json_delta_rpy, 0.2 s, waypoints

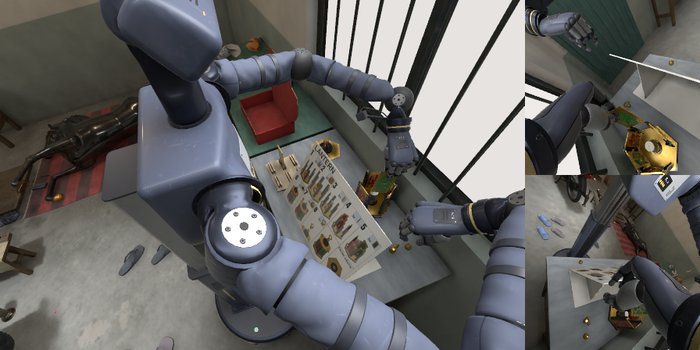R 440 -246 1124, -2 7 -100, -79 61 6, 7, tips 15 31 125, 16 62 125, 6 43 74, -10 40 66, -21 39 60. L 534 -30 1066, -2 -8 -100, 30 95 -8, 0, tips 15 -41 124, 17 -54 126, 7 -45 63, -10 -43 56, -22 -42 51. Base. Camera 107 -386 1733, 7 60 -79, 95 -29 -14

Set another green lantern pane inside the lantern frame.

{"right": {"position": {"x": -0.2, "y": 0.0, "z": 0.2}, "thumb": {"thumb_x": 0.0, "thumb_y": 0.1, "thumb_z": 0.0}, "index": {"index_x": -0.1, "index_y": -0.1, "index_z": 0.0}, "middle": {"middle_x": 0.0, "middle_y": 0.1, "middle_z": 0.1}, "ring": {"ring_x": 0.0, "ring_y": 0.1, "ring_z": 0.1}, "little": {"little_x": 0.2, "little_y": -0.1, "little_z": 0.0}}, "left": {"position": {"x": -0.3, "y": 0.3, "z": -15.1}, "rotation": {"roll": -2.1, "pitch": -1.3, "yaw": -0.5}, "thumb": {"thumb_x": 2.2, "thumb_y": -11.3, "thumb_z": -3.9}, "index": {"index_x": 1.3, "index_y": 11.7, "index_z": -5.1}, "middle": {"middle_x": 0.0, "middle_y": 0.8, "middle_z": 0.8}, "ring": {"ring_x": -0.2, "ring_y": 0.2, "ring_z": -0.1}, "little": {"little_x": 0.4, "little_y": 0.0, "little_z": -0.1}}}
